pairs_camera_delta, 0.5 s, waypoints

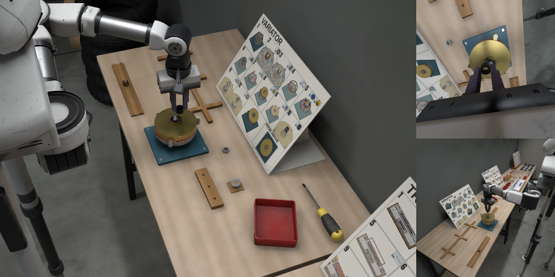R -82 -94 1458, -2 70 72, -96 18 -20, 21. Base. Camera 1982, 3 -70 -72

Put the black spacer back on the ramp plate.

position x=-14 y=-2 z=+12 rotation rx=+0.1 ry=-0.1 rz=+0.2 grip=-21 | base forward=+0 left=+0 turn_left=+0.0
